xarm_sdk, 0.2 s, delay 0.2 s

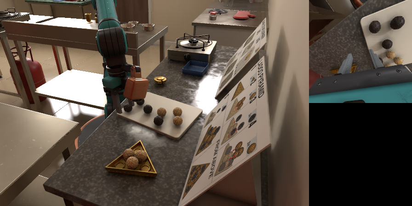R 451 7 87, 9 8 -99, -58 81 1, 50. Camera 1147 -57 528, -82 20 -53, 25 97 -2
arm.set_servo_cartesian([451.1, 6.6, 87.3, 179.3, 7.1, -144.3])
arm.set_gripper_position(384)

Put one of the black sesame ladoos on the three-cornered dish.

arm.set_servo_cartesian([378.3, 23.5, 74.9, 179.6, 0.7, -143.7])
